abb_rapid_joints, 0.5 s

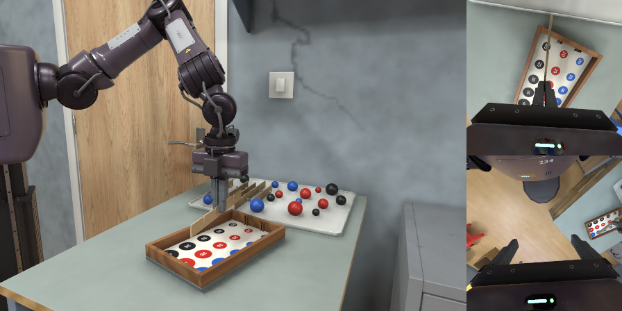R joints 158 11 -119 84 80 115 -42, 307 16 470, 0 0 -100, 0 100 0, 110. L joints -17 130 -10 104 -49 29 68, 409 484 84, 0 0 -100, 76 65 0, 2. Torso joints 736. Base. Camera 1013 221 336, -88 43 -21, 44 90 1
T_ROB_R: MoveAbsJ [157.8,10.9,-118.7,83.6,80.0,114.9,-42.2], vmax, fine, tool0;
T_ROB_R: g_MoveTo 110.0;
T_ROB_L: MoveAbsJ [-17.5,130.1,-10.5,104.3,-49.3,29.4,68.2], vmax, fine, tool0;
T_ROB_L: g_MoveTo 2.2;
Set_torso [736.1];
Set_base [0.0,0.0,0.0];

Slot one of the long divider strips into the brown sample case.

T_ROB_L: MoveAbsJ [-20.7,132.1,-9.8,106.2,-43.1,29.0,56.8], vmax, fine, tool0;
T_ROB_L: g_MoveTo 0.4;
Set_base [0.0,-0.1,0.0];
